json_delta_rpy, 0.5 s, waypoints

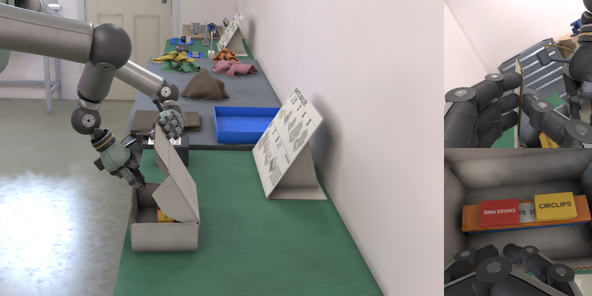R 467 15 116, 59 0 -80, 1 -100 0, 4, tips 0 -29 139, 23 -39 43, 0 -7 143, -23 -40 40. L 523 113 245, -10 -98 14, -84 0 -55, 0, tips 0 10 144, 23 -5 146, 0 -5 146, -23 -4 146. Base. Camera 567 -1405 758, 8 93 -35, 100 -7 4

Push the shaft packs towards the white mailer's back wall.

{"right": {"position": {"x": -0.2, "y": -0.1, "z": 0.1}, "grip": 0.13, "thumb": {"thumb_x": 0.0, "thumb_y": 0.5, "thumb_z": -1.9}, "index": {"index_x": 0.0, "index_y": 31.2, "index_z": -21.5}, "middle": {"middle_x": 0.0, "middle_y": 14.7, "middle_z": 1.5}, "ring": {"ring_x": 0.0, "ring_y": 33.9, "ring_z": -20.2}}, "left": {"position": {"x": -0.6, "y": -0.3, "z": 0.7}, "rotation": {"roll": 0.0, "pitch": 0.1, "yaw": -0.2}, "thumb": {"thumb_x": 0.0, "thumb_y": -23.8, "thumb_z": -13.4}, "index": {"index_x": 0.0, "index_y": 13.5, "index_z": -6.6}, "middle": {"middle_x": 0.0, "middle_y": 7.0, "middle_z": -3.0}, "ring": {"ring_x": 0.0, "ring_y": 16.4, "ring_z": -8.4}}}
